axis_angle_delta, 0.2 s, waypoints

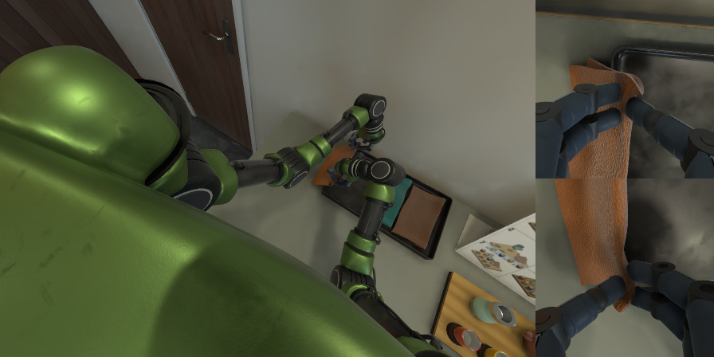R 495 5 90, 10 11 -99, 1 -99 -11, 0, tips 0 -7 143, 12 10 145, -12 9 145. L 696 7 88, 14 10 -98, 2 -100 -10, 1, tips 0 8 143, 12 -10 145, -12 -9 145. Base. Head 37 65. Camera 82 36 773, 33 25 -91, 61 -80 0

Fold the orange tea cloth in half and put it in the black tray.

right position: 0.0 -1.5 -1.0; rotation: 1.00 -0.02 0.01 2.0; thumb: 0.0 1.1 -0.5; index: 0.0 -0.9 -0.3; middle: 0.0 -0.9 -0.4
left position: 0.0 -1.6 -0.9; rotation: 0.95 -0.27 -0.16 1.8; gripper: 0.0; thumb: 0.0 -1.1 -0.5; index: 0.0 0.9 -0.4; middle: 0.0 0.8 -0.4
base: 0.0 0.0 0.0
